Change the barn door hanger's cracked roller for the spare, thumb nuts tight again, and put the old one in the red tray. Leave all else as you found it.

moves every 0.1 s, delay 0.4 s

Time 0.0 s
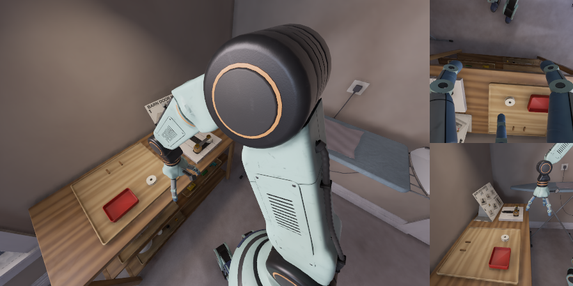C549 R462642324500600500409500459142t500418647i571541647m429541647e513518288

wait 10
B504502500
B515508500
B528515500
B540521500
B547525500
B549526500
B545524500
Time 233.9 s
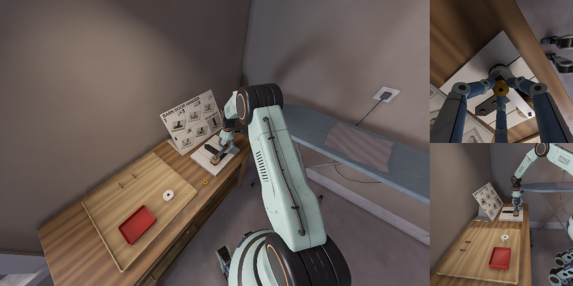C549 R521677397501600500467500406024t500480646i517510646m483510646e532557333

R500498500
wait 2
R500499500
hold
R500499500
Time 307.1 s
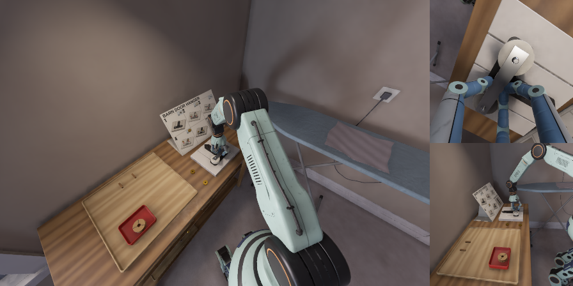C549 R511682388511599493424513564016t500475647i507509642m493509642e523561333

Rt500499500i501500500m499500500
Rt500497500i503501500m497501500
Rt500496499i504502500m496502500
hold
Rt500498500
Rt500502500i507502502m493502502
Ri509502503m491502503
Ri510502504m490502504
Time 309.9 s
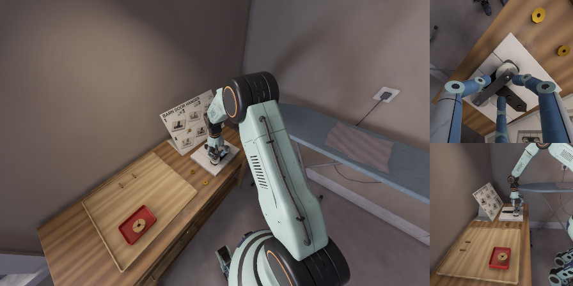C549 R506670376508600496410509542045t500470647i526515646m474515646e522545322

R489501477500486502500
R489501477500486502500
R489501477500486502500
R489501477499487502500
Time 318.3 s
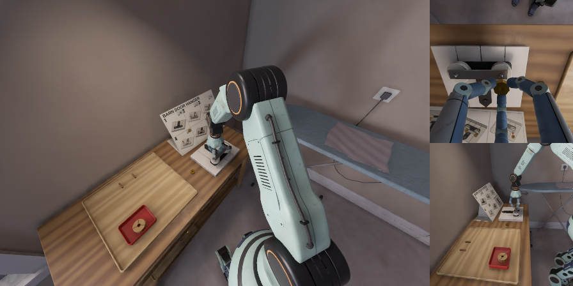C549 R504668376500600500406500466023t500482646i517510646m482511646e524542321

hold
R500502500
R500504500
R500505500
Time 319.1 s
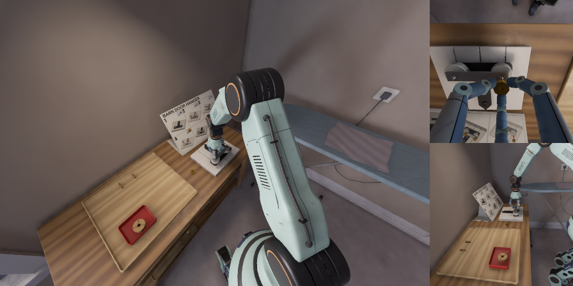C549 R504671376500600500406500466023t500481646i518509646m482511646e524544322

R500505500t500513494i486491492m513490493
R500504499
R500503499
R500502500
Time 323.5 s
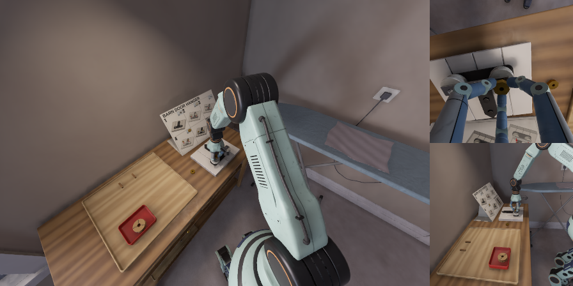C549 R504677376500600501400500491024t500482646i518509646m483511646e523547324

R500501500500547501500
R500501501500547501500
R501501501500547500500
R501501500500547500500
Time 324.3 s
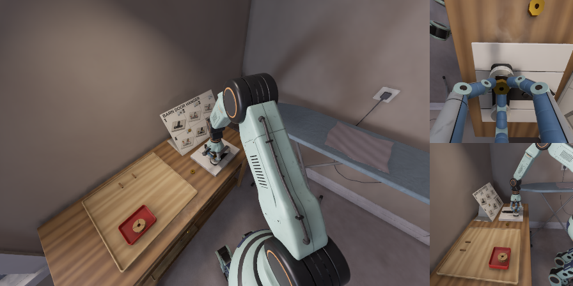C549 R504677376500600500465500594023t500481646i518509646m483511646e523547324

R501501500500547500500
R501501500500547500500
R501501500500547500500i485493493m511488493
R500501500500546500500
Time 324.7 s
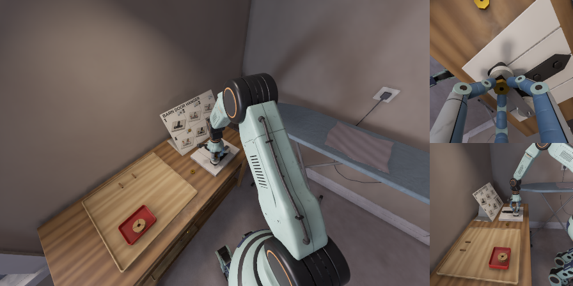C549 R504677376500600500541500591023t500481646i518509646m483511646e523547324

R500501500500547500500
R501501500500547500500
R501501499500547499500
R500501499500546499500
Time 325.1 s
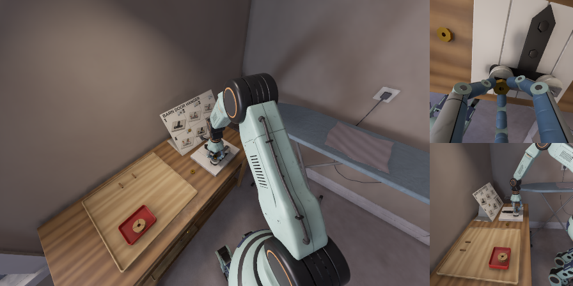C549 R504677376500600500590500544023t500481646i518509646m483510646e523547324

R500501499500539500500
R500500499500529500500i487491493
R500500500500517500500
hold
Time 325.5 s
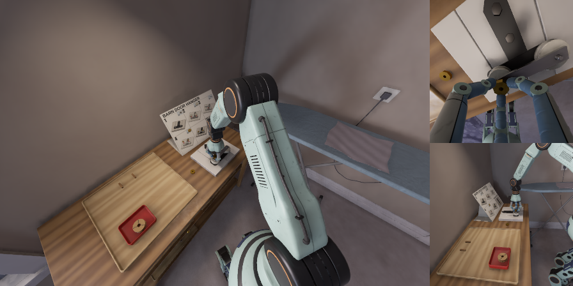C549 R504677376500600500597500476023t500481646i517510646m482510646e523547324

hold
R500501499t500512494i489493494m510491494
Rt500505498i495497498m504496498
Rt500499500i501500500m499500500
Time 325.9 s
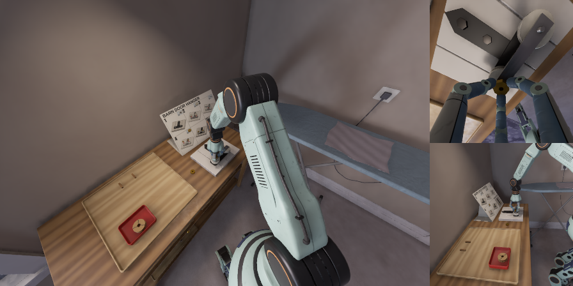C549 R504677376500600500577500436023t500481646i517509646m482510646e523547324

Rt500497500i502501500m498501500
Rt500496500i504502500m496502500
Rt500493500i506504500m494504500
Rt500494500m496503500
Rt500496500i503503501m497502501
hold
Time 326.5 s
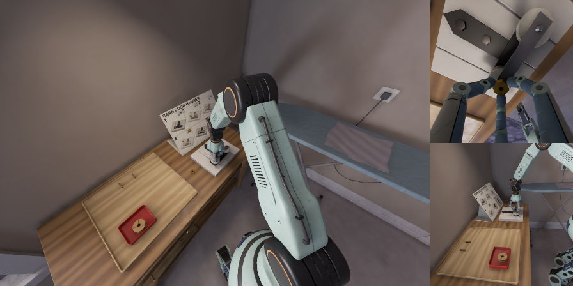C549 R504677376500600500576500436027t500479647i519510646m481510646e523547324

hold
R500500501500491500500
R500500500500481500500
R500500500500471500500
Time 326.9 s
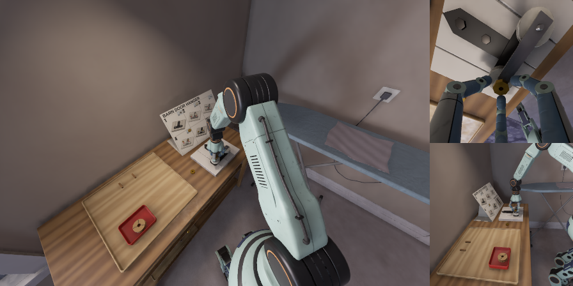C549 R504677376500600500577500436040t500472646i524514646m476514646e523547324

R500500500500462500500
R500500500500453500500
R500500500500447500500
R500500500500445500500
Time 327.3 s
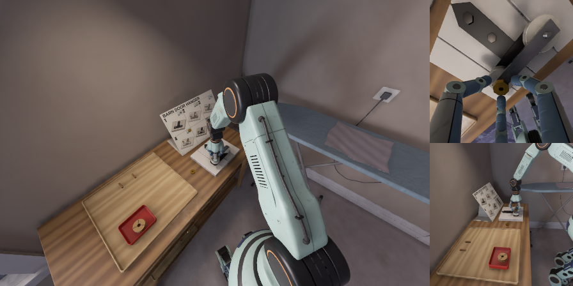C549 R504677376500600500587500451041t500472646i524514647m475514647e523547324

R500500500500444500500
R500500500500444500500
R500500500500444500500
R500500500500444500500
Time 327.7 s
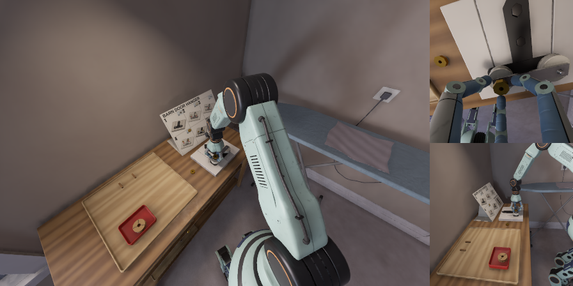C549 R504677376500600500598500521041t500472646i524514647m475514647e523547324

R500500500500444500500
R500500500500444500500
R500500500500444499500
R500500500500444499500
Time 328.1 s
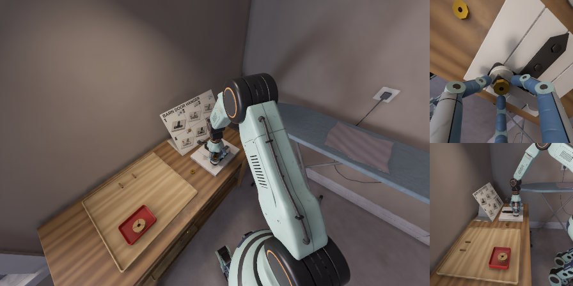C549 R504677376500600500550500587041t500472646i524514647m475514647e523547324

R500500500500444500500
R500500500499445500500
R500500500500444500500
R500500500500444500500
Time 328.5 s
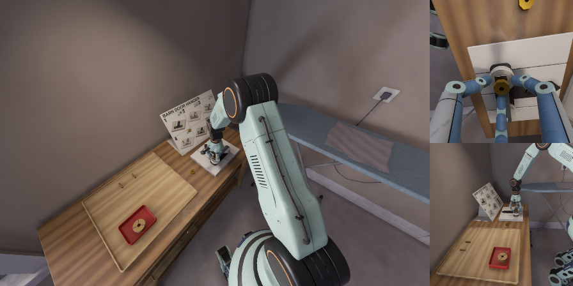C549 R504677376501600500468500595041t500472646i524514647m475514647e523547324

R500500500500445500500
R500500500500444499500
R500500500500444499500
R500500500500444500500
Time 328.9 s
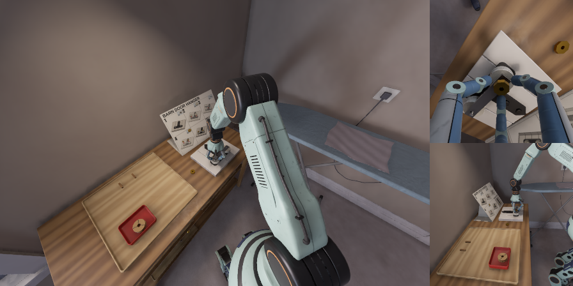C549 R504677376500600500409500540041t500472646i524514647m475514647e523547324

R500500500500445500500
R500500500500445500500
R500500500500445500500
R500500500500451500500
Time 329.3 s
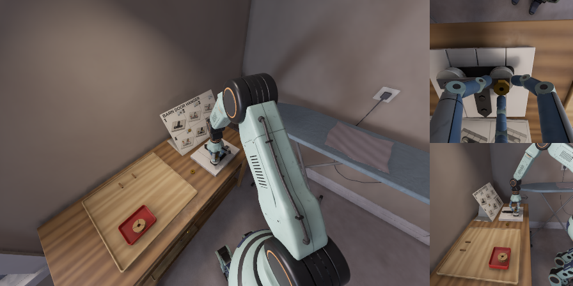C549 R504677376500600500409501459041t500472646i524514647m475514647e523547324

R500500500500460500500
R500500500500470500500
R500500500500479500500
R500500500500489500500
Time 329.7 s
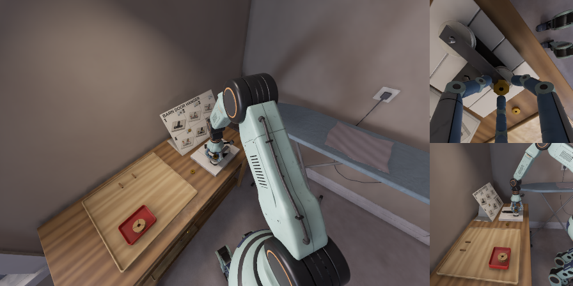C549 R504677376500600500467500405041t500472646i524514647m475514647e523547324

hold
hold
Rt500505500i495497500m505497500
hold
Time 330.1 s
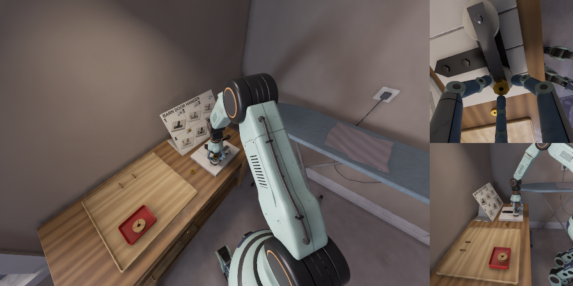C549 R504677376500600500508500400041t500472646i524514647m475514647e523547324

Rt500505500i495497500m505497500
Rt500505500i495497500m505497500
Rt500505500i495497500m505497500
Rt500505500i495497500m505497500
Rt500502499i496498498m504498498
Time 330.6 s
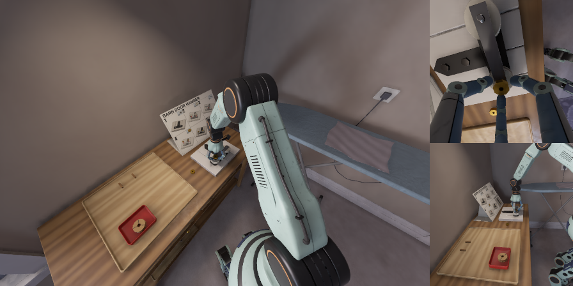C549 R504677376500600500508500400034t500475646i521513647m478512647e523547324

Rt500507496i490494494m510494494
Rt500511494i484491490m516491490
Rt500513494i483490490m517490490
Ri484490491
hold
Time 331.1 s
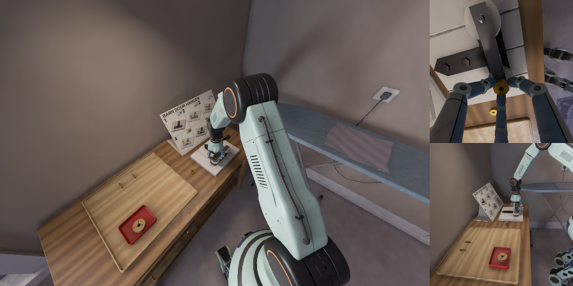C549 R504677376500600500508500400026t500480647i518511648m482510648e523547324

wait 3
R500499501
hold
hold
R500498501500508500500
R500498501500519500500
R500499501500530500500
R500499501500538500500
R500499501500547500500
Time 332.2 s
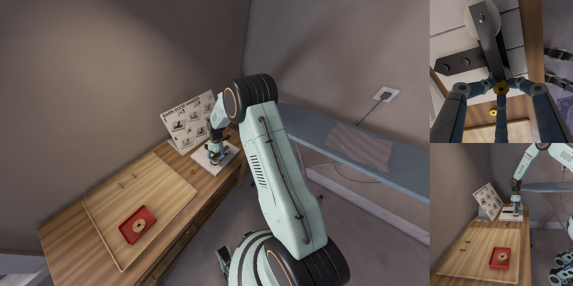C549 R504677376500600500508500400023t500481646i516510646m483510646e523547324

R500499500500553500500m515488492
R500499500500557500500
R501499501500557500500
R501499501500556500500
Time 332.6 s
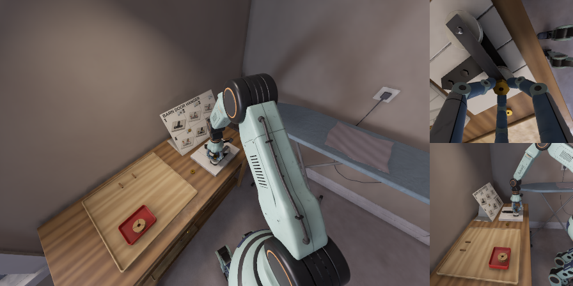C549 R504677376500600500468500405023t500481646i517510646m484511646e523548324

R501499500500556500500
R501499500500556500500
R501499500500555500500
R501499500500556500500
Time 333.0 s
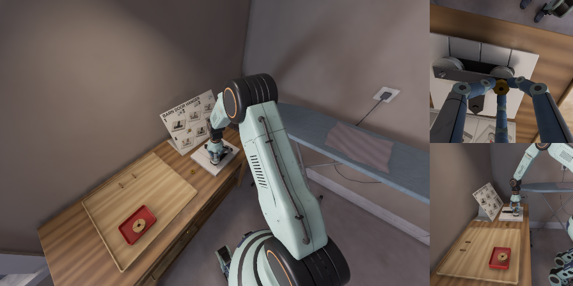C549 R504677376500600500409500458023t500481646i517510646m483510647e523547324

R501499500500556500500
R501499500500557500500
R501499500500556500500
R501499500500555500500
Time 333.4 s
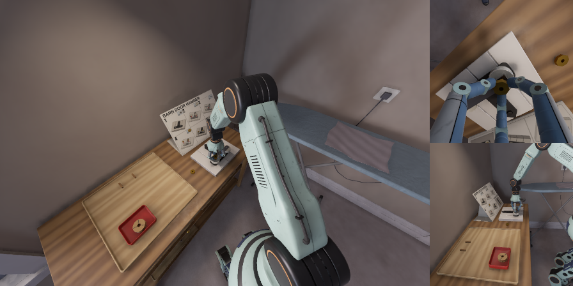C549 R504677376500600500408500540023t500481646i517510646m483510647e523547324

R501499500500555500500
R500499500500557500500m514488491
R500499500500556500500
R500499500500556500500
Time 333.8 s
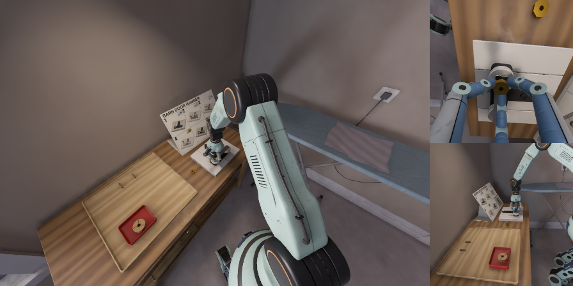C549 R504677376500600500468500595023t500480646i517509646m484510647e523548324

R500499500501556500500
R500499500501557500500
R500499500500557501500
R500499500500555501500
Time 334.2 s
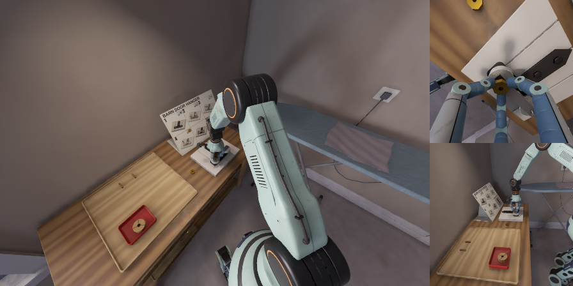C549 R504677376501600500549500587023t500480646i517509646m483509647e523548324

R500499500500554500500
R500499500500548500500
R500499500500541500500
R500499500500531499500
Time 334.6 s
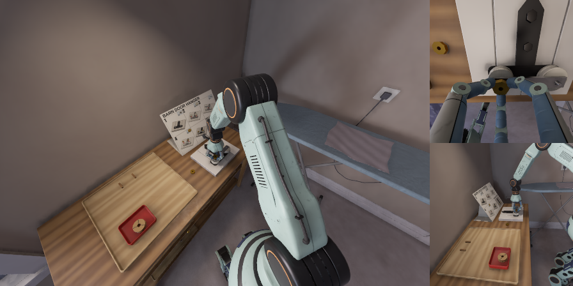C549 R504677376500600500598500522023t500480646i516509646m483509647e523548324

R500499500500521499500
R500499500501511500500i485491492
hold
R500499501
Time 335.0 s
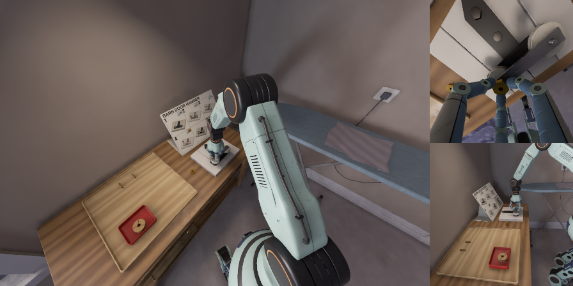C549 R504677376500600500588500452023t500480646i516510646m483509647e523548324

R500499501500500500500
Rt500510496i489493495m511491494
Rt500503499i496497498m504497498
Rt500499500i501500500m499500500
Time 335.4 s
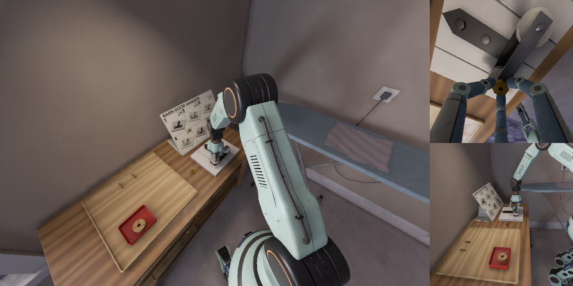C549 R504677376500600500577500436023t500480646i516510646m483509647e523547324

Rt500497500i503501500m498501500
Rt500495500i504502500m496502500
Rt500492500i507504500m494504500
Rt500495500m494504499
Ri504502500m497502500
hold
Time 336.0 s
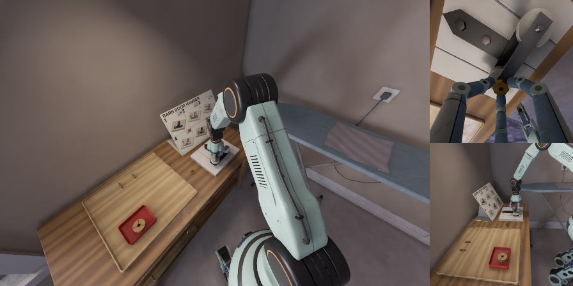C549 R504677376500600500576500436027t500478647i518511647m481510647e523547324

Rm501500500
hold
hold
hold
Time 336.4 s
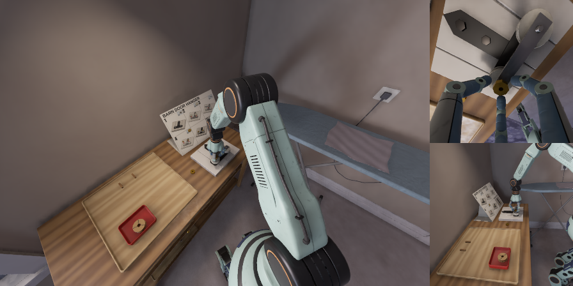C549 R504677376500600500577500436041t500472646i524514647m476514647e523547324

hold
R500501499
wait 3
R500500500500491500500
R500500500500481500500
R500500500500471500500
R500500500500462500500
R500500500500453500500
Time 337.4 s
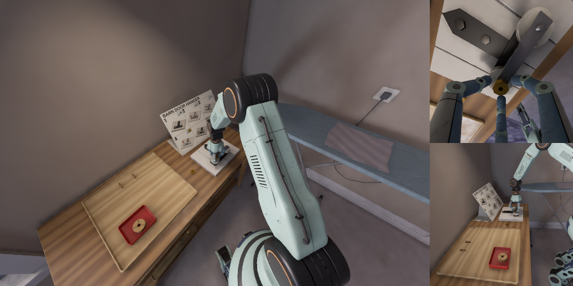C549 R504677376500600500577500436041t500472646i524514647m476514647e523547324

R500500500500447500500
R500500500500445499500
R500500500500445499500
R500500500499444500500
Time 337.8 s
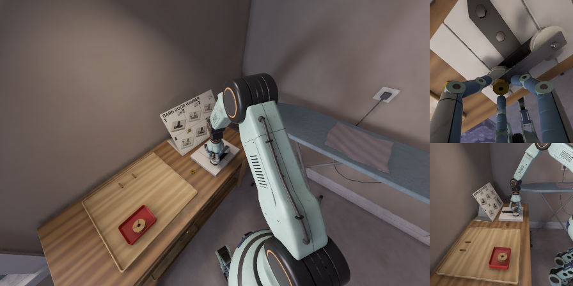C549 R504677376500600500596500472041t500472646i524514647m476514647e523547324

R500500500499444500500
R500500500500444500500
R500500500500444500500
R500500500500444500500
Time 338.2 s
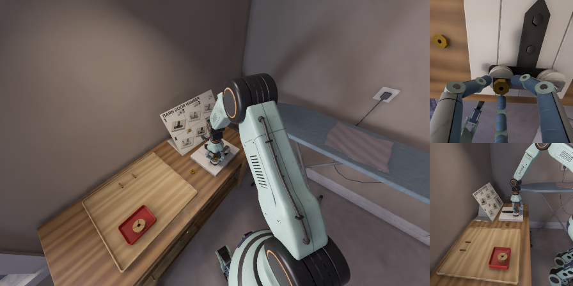C549 R504677376501600501586499550041t500472646i525514647m476514647e523547324

R500500500500444500500
R500500500500445500500
R500500500500444500500
R500500500500444500500
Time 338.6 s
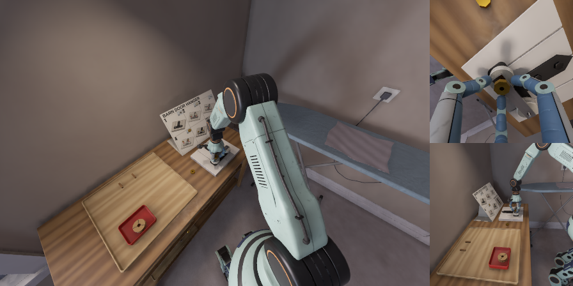C549 R504677376500600500520500598041t500472646i525514647m476514647e523547324

R500500500500444499500
R499500500500445499500
R499500500500444500500
R500500500500444500500
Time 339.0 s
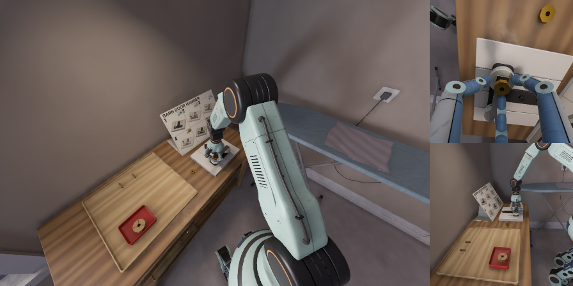C549 R504677376500600500441500581041t500472646i525514647m476514647e523547324

R500500500500444499500
R500500500500444499500
R500500500500444500500
R500500500499443500500
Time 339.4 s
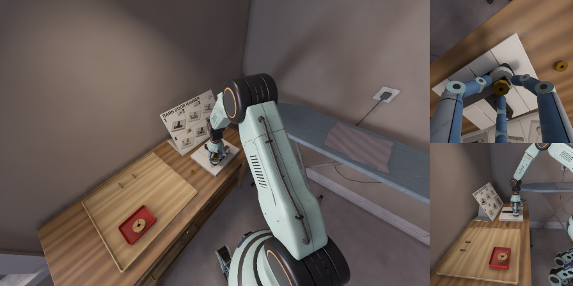C549 R504677376500600501401500510041t500472646i525514647m476514647e523547324

R500500500500445500500
R500500500500452500500
R501500500500460500500
R500500500500470500500
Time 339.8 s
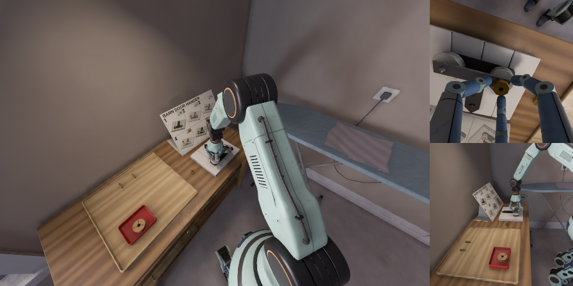C549 R504677376500600501426500433041t500472646i525514647m476514647e523547324

R500500500500479500500
R500500500500489500500
hold
hold
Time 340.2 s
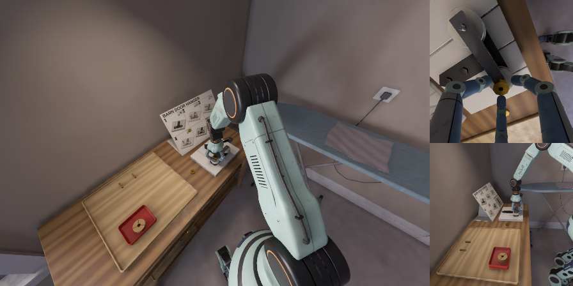C549 R504677376500600500489500401041t500472646i525514647m476514647e523548324

R500500500500500500500t500505500i495497500m505497500
hold
hold
Rt500505500i495497500m505497500
